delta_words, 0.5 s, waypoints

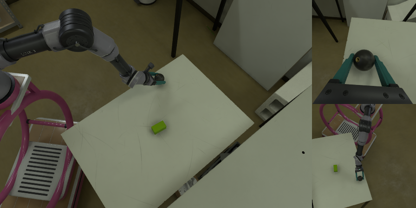R 22 1073 676, 59 69 42, 58 0 -81, 59. Camera 1828, 0 90 43, 100 0 0

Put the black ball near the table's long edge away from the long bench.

R down 8 near 1 tipaway 0 open 21
